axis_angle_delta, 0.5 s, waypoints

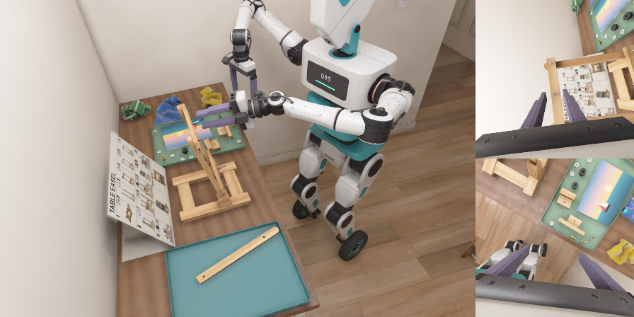R 322 -302 230, 0 0 -100, 0 -100 0, 128. L 644 -91 371, 76 -62 -21, -21 8 -97, 42. Base. Camera 1036 746 1042, -38 -62 -69, -81 59 -9

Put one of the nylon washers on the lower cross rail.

right position: 0.0 0.0 0.0
left position: -3.9 3.5 -0.1; rotation: -0.28 0.89 0.35 7.1
base: 0.0 0.0 0.0
